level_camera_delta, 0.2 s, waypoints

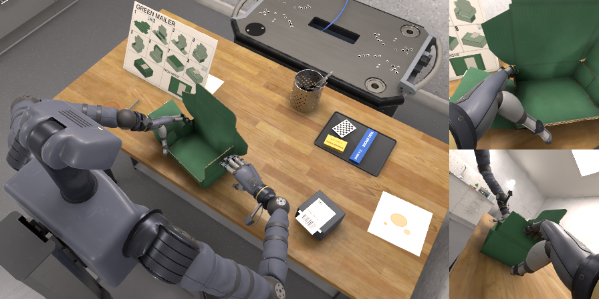R 18 1226 706, -51 65 56, -44 -76 48, 86, tips 15 -4 124, 21 97 126, 4 97 126, -13 98 121, -28 97 106. L -175 1260 879, 49 81 -32, -60 5 -80, 96, tips 34 33 111, 22 -130 108, 1 -130 109, -12 -130 105, -31 -125 83. Base. Camera 2063, 0 83 55, 100 0 0

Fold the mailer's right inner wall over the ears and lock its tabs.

R501501501500500500499t500501500i500500500m500500500r500501500l500502500 L500513496505500496500t490496504i494499499m506504502r500500500l500500500 B500500500
